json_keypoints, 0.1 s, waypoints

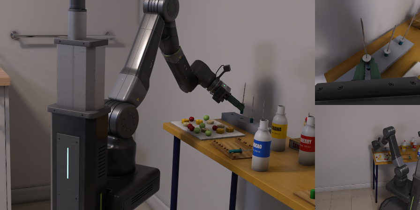R 581 -279 896, 21 -78 -59, -97 -26 1, 11. Base. Camera -1405 -838 1352, 88 41 -22, 43 -90 4
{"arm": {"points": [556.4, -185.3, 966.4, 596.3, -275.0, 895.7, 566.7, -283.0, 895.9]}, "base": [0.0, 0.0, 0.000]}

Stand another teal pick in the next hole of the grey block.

{"arm": {"points": [555.6, -186.4, 954.4, 593.7, -276.4, 883.5, 567.7, -283.5, 883.7]}, "base": [0.7, 0.2, 0.000]}
